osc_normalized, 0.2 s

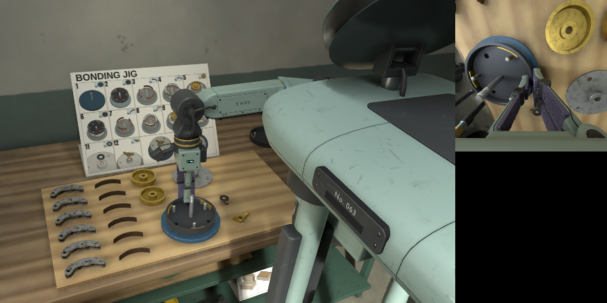R 545 173 57, -10 0 -100, 99 -13 -10, 6. Base. Camera -271 462 726, 77 -37 -52, -39 -92 8

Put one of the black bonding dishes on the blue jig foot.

[0.007, 0.000, -0.012, 0.000, 0.000, 0.000, 1.00, 0.000, 0.000, 0.000]
